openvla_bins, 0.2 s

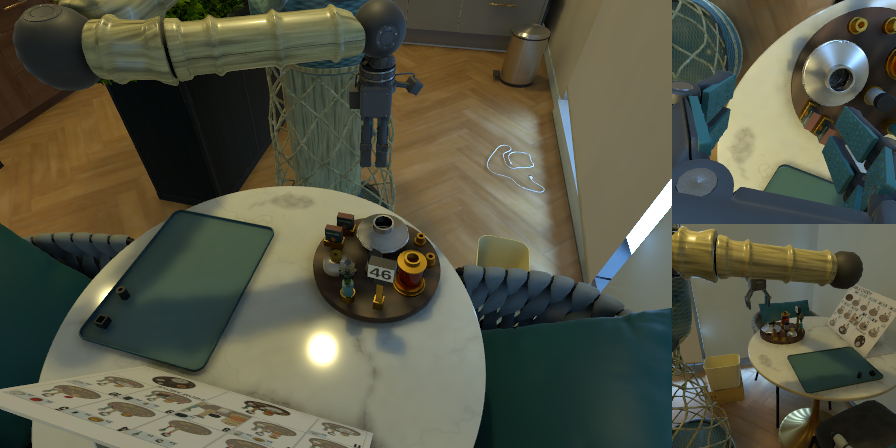R 79 -158 800, 4 69 72, -10 72 -68, 90. Camera 1431, -3 -69 -72

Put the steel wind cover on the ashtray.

done
